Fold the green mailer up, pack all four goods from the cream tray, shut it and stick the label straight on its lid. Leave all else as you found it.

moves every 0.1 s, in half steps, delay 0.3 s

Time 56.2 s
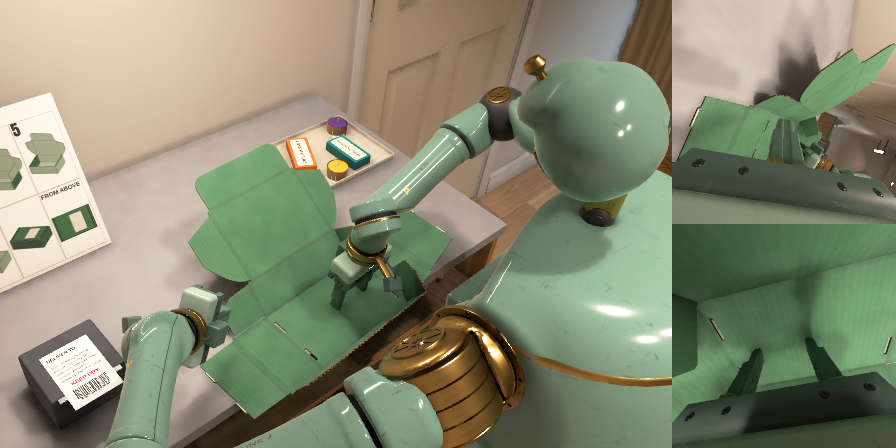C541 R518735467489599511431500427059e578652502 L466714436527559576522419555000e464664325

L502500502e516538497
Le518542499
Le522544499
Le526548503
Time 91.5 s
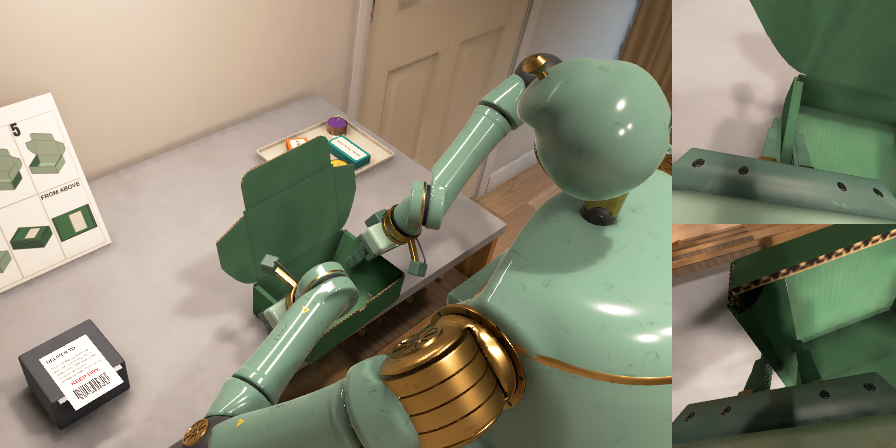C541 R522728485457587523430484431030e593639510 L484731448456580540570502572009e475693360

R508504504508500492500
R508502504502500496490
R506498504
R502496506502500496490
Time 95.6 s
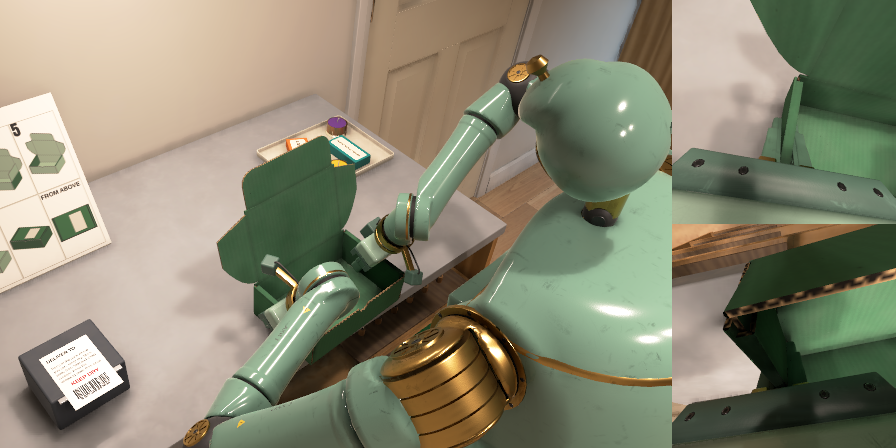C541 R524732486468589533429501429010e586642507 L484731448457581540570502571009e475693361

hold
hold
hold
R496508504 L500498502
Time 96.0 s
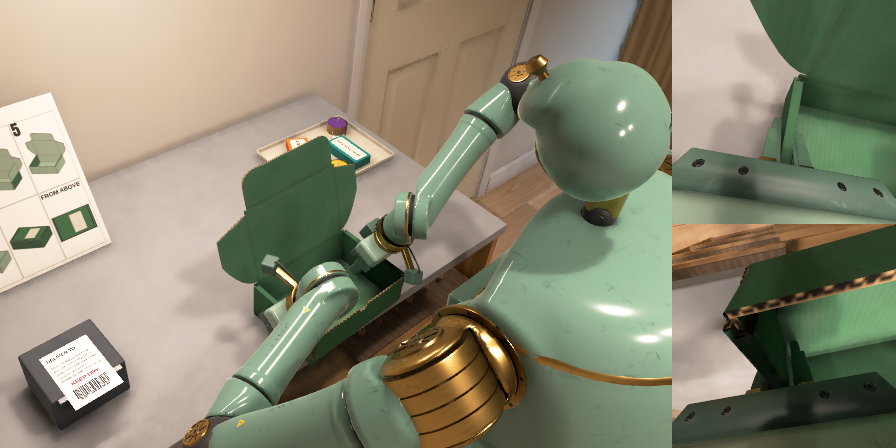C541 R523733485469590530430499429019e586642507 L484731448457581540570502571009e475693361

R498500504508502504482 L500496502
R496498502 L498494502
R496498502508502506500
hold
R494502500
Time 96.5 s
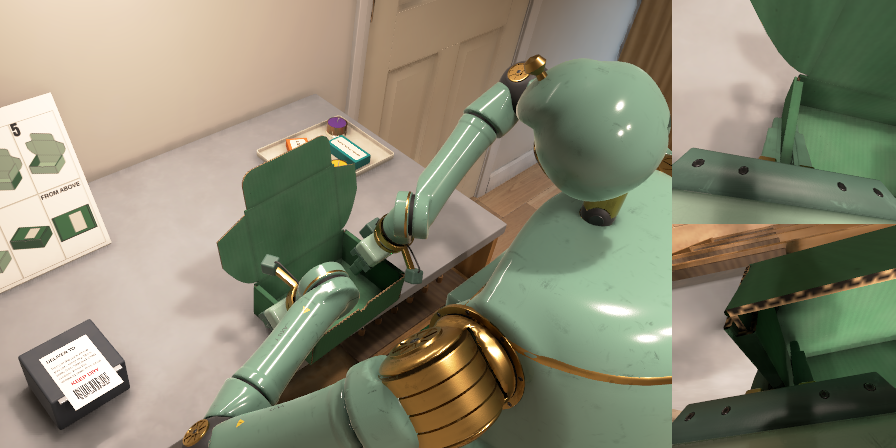C541 R523733485469590530430499428014e587642507 L484731448457580541570502571009e475693360

R486500506 L494498504
R472498513504496504500 L484494507500496498500
R451496524504492504500 L466494513500492498500
R435494534504492504500 L451496520498490498500
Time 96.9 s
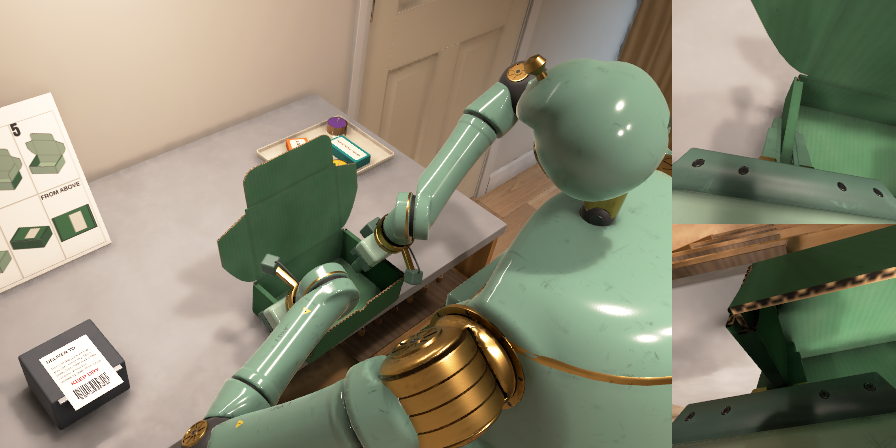C541 R523732486469590532429500429009e586642507 L484730448455579542570502571009e475693360

R419494541502490502500 L439500526498488496500
R406496547502486502500 L433502528498486496500
R402496549504486504500 L429502530498486498500e489482526
R406498551504488504500 L429500530500486498500e491482528
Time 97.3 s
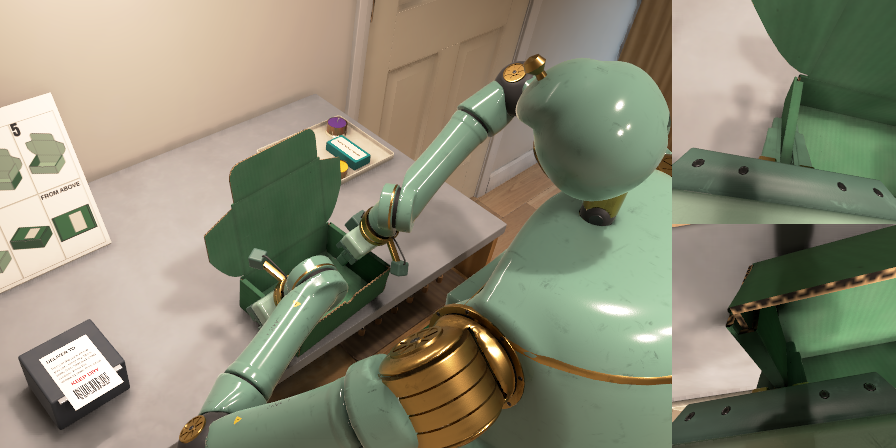C541 R514732490466589530433500426009e584642506 L476730451453579540567502574009e474691362

R414500547504488504500 L437502526498486498500e495486528
R425502542504490504500 L447504522498488498500
R447504530502494506500 L463504517498492498500
R467504519504496506500 L478504509498496498500
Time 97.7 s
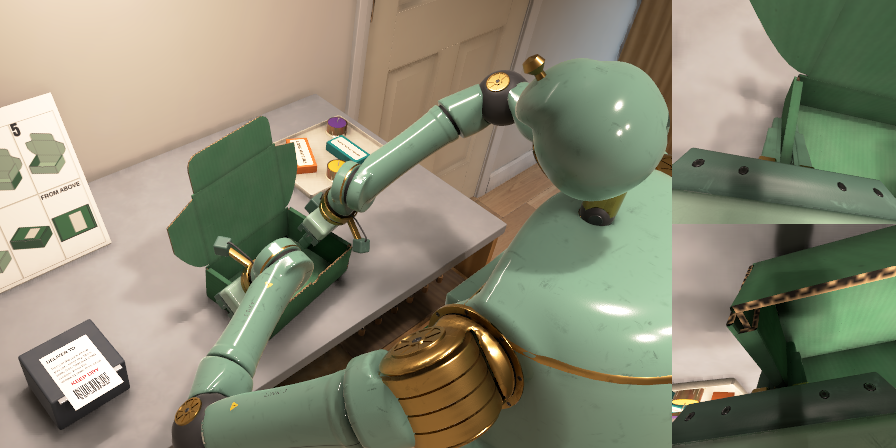C541 R495732500464589526441500419009e575645501 L461730457450579535559501581009e472688366

R482506511504498506500 L488502504
R490506506504500506517 L494504502500498500517
L498502502500500500500
hold
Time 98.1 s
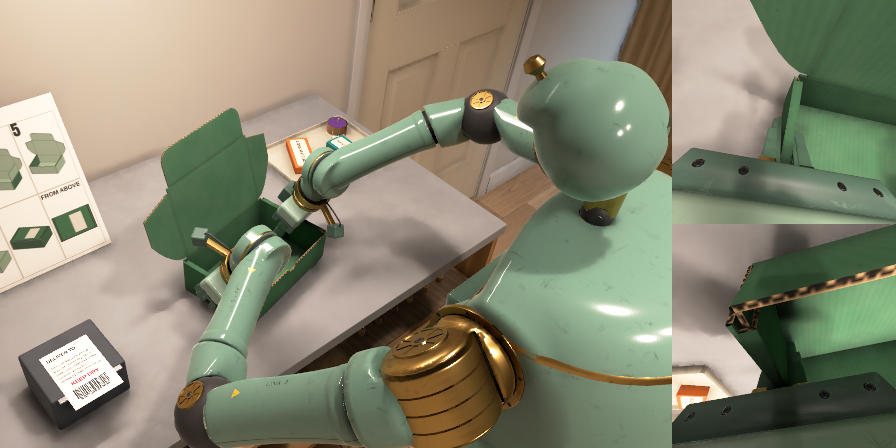C541 R483732506463590524446500416009e569650495 L453731461448580531554502584009e472687371

hold
hold
R500506502
hold
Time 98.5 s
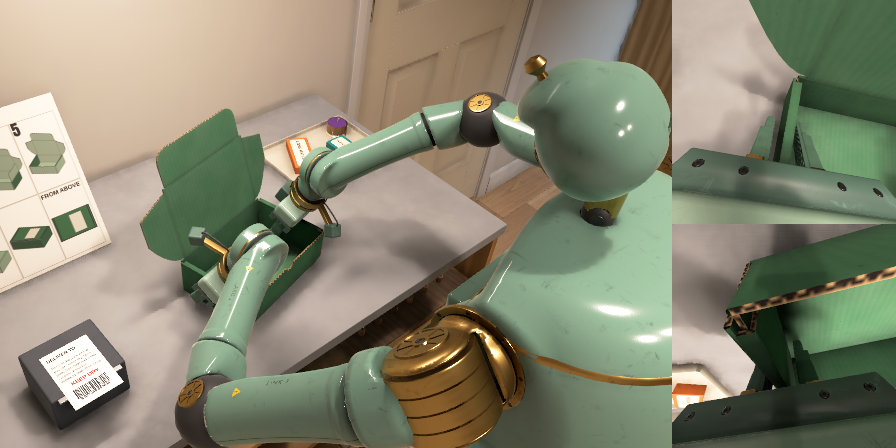C541 R482732507462589524446500416026e569651495 L452731461449580531553501585026e472686371

hold
R502476502 L504468500
R504444500 L510432496500500500505
R514406498500506504500e523426523 L520400491498502498500e482470503
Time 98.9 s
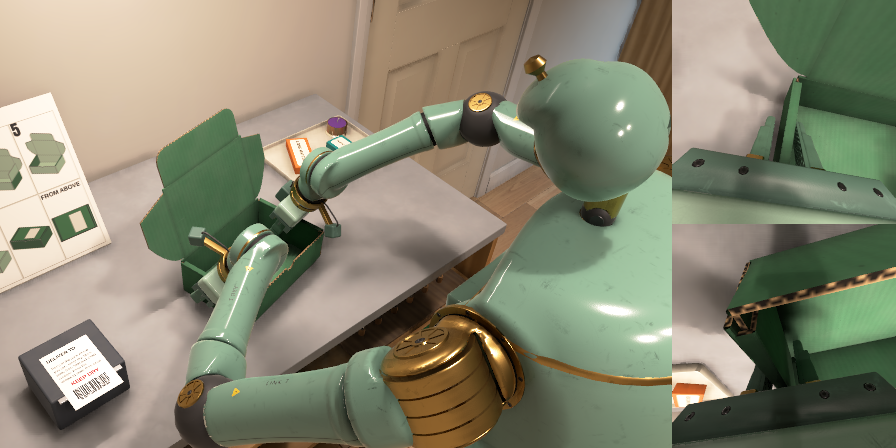C541 R482732507461589524446500416026e569651495 L452731461449580531553501585026e472687371

R534390497494518504507e535410527 L537390481494506494504e478462505
R574408510482546505500 L569408470487518484500e480464507
R609444526470576507511 L599442463477530475505e484468507
R623470538464594509500 L599466467477530475500e488472512
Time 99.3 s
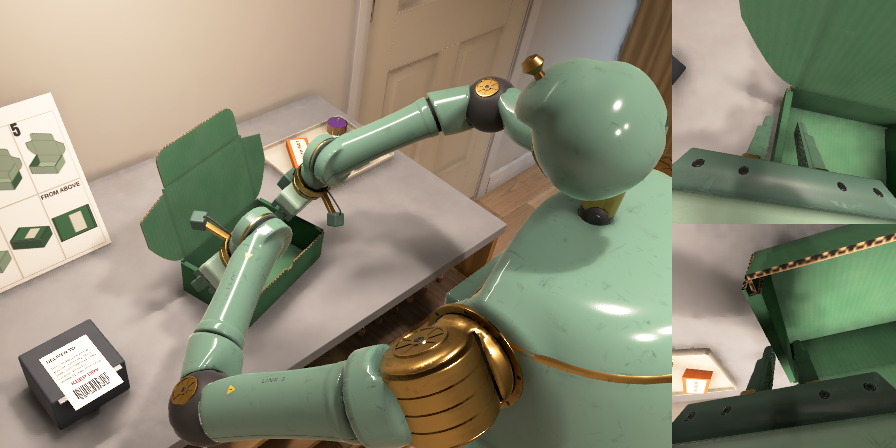C541 R483722507461588525445499416026e572643498 L454719460450581531554501584031e470683371

R621482546462598509507 L579478475481524479500e492476514
R608494554462600509500 L545490483486514486500
R598504559462600509506 L514496492494504494500
R590512561462600509500e573516522 L502500498
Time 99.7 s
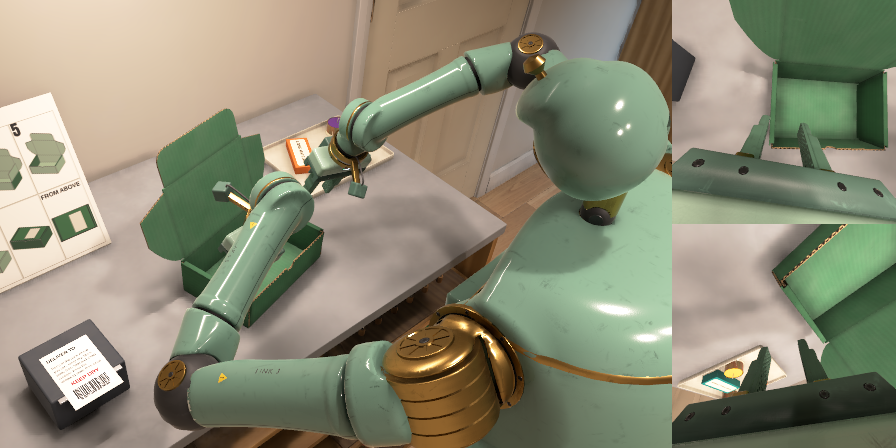C541 R503707512468591526413483453039e587627506 L472705454467590528568502573040e466677373

R584516563462600509506e571526520
R584516565462600511500e568520514
R584514565462598511506e568518510
R584512563462598511500
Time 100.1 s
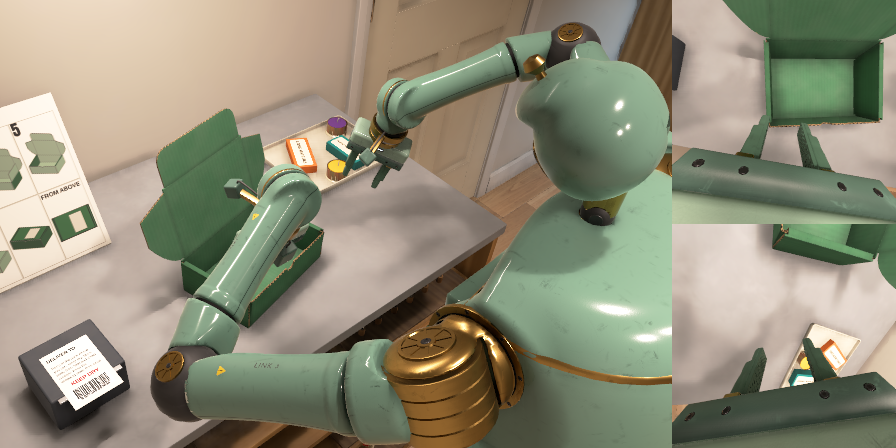C541 R525708524477595519408472528052e604626512 L477703452474593525572502569040e465675374

R584516559464596509504 L502502498
R568510554468582509500e554526502
R553508544476564507500e540528501
R529504525486536504500e518514501
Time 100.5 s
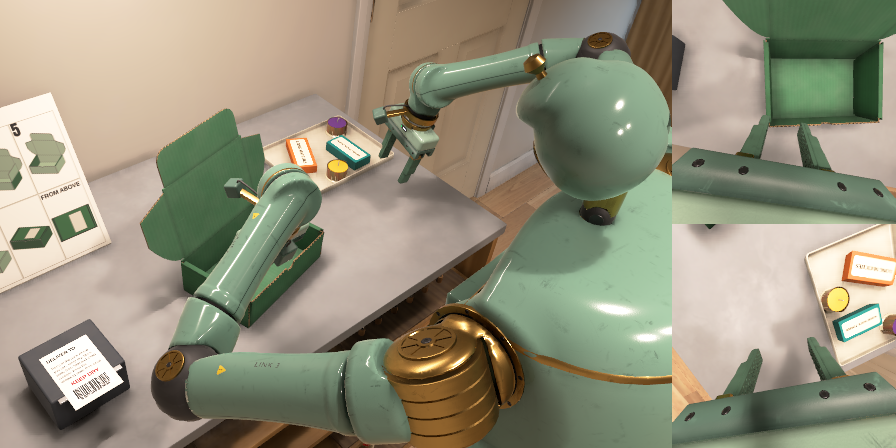C541 R544712538479598507456484588064e619631514 L477703452474593525572502569040e465675374

R510500508
hold
hold
hold
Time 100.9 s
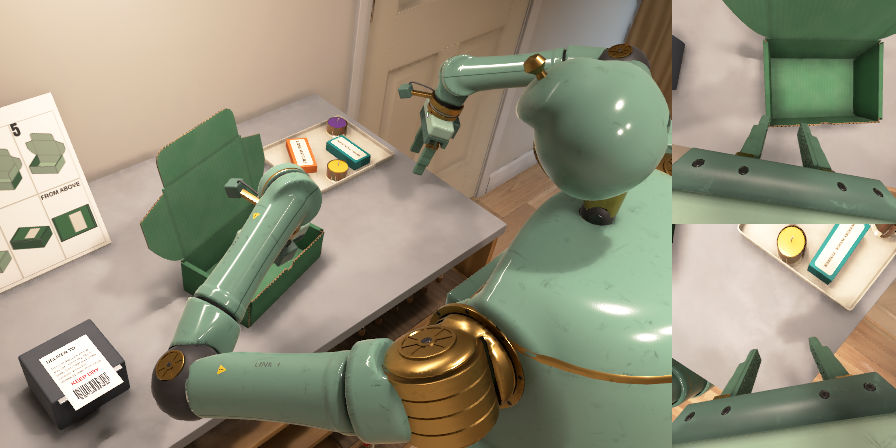C541 R555714546476597499502501600068e628635515 L477703452474593525572502569040e465675374

hold
R500498498
hold
R500498498
hold
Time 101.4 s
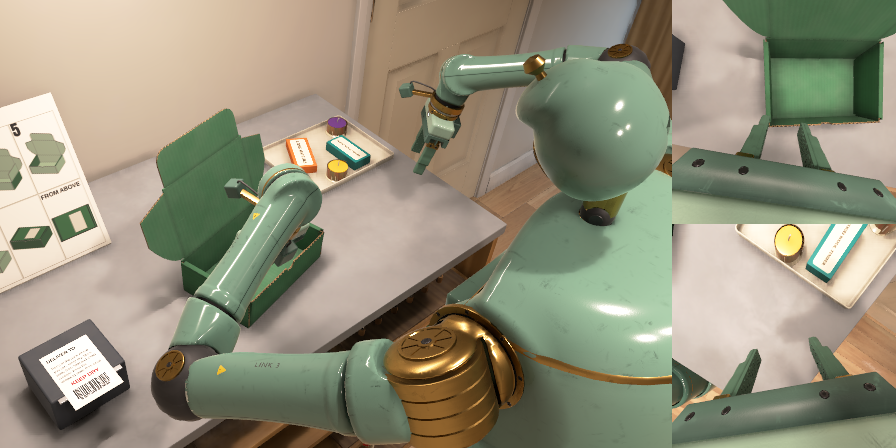C541 R555714546476597499502501600068e628635515 L477704452474593525572502569040e465675374

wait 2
B503497507
B508491518
B514485529
B518481539
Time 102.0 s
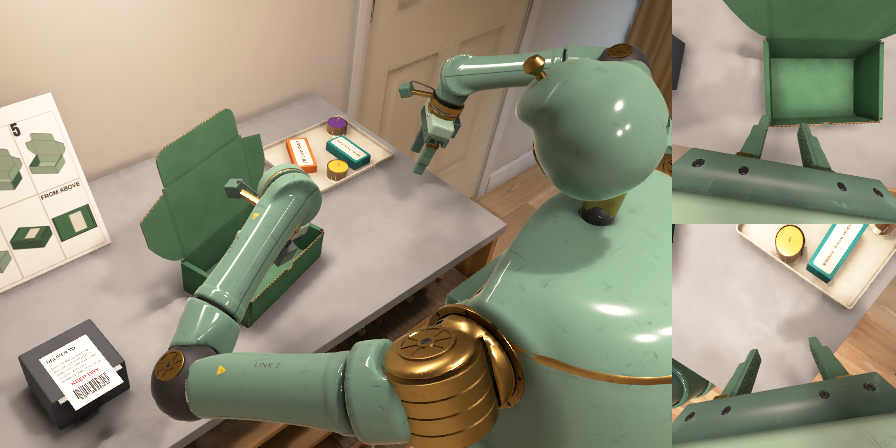C541 R555713546476597499502501600068e628635515 L477704452474593525572502569040e465675374

B521478546
B523477548
B522477546
B519480541
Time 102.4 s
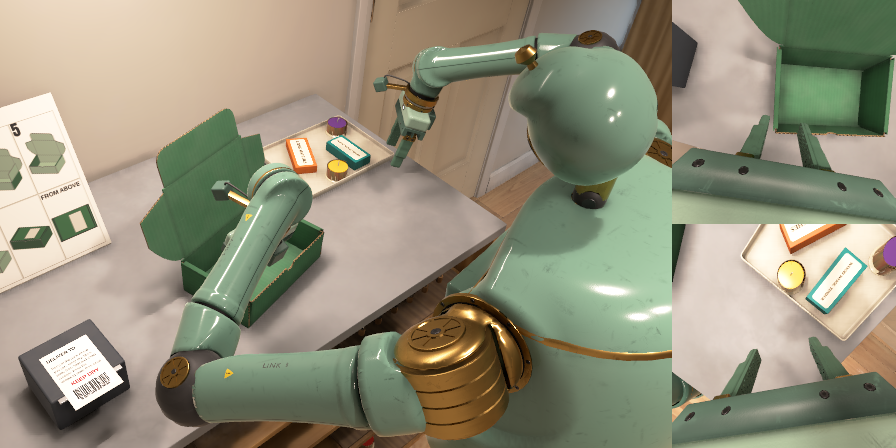C541 R540714552476597497492501600068e618635525 L471704451472593522565502576040e467675372

B515484533
B510489521
hold
hold
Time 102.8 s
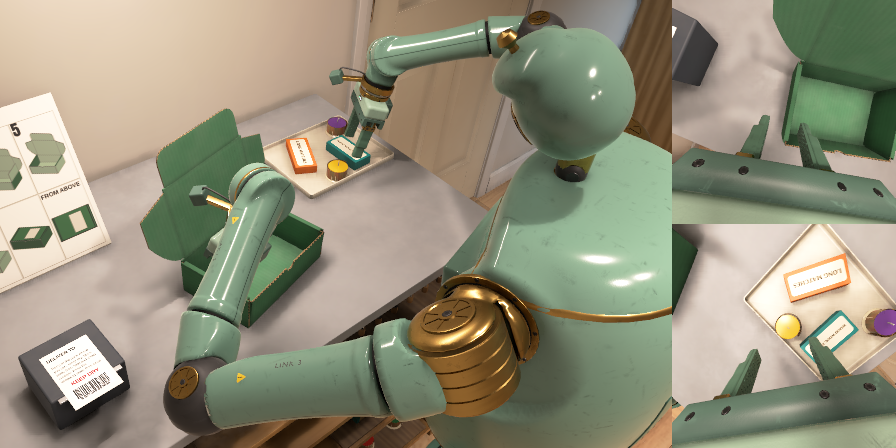C541 R519714557477597494480502598068e599635541 L464704448469593518555502584040e470675369

hold
hold
hold
R498522500
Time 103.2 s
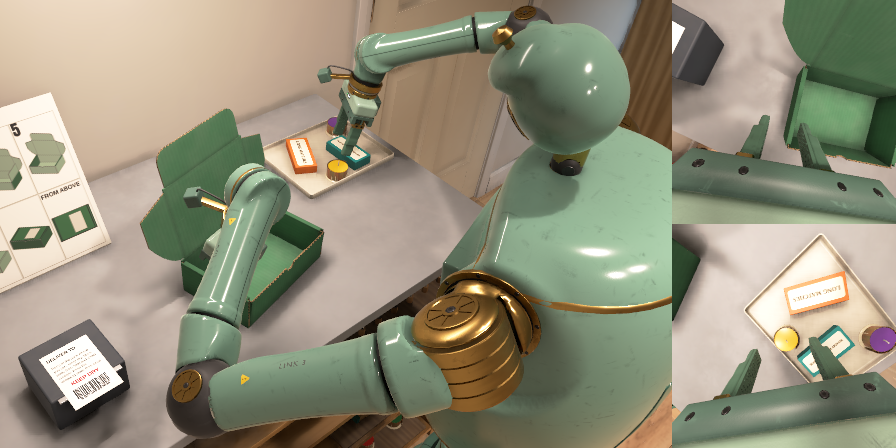C541 R515713558477597493477501597068e593635545 L463703447469593518553502585040e471675368

R496544500
R494562500
R494568502502502500500
R498562500
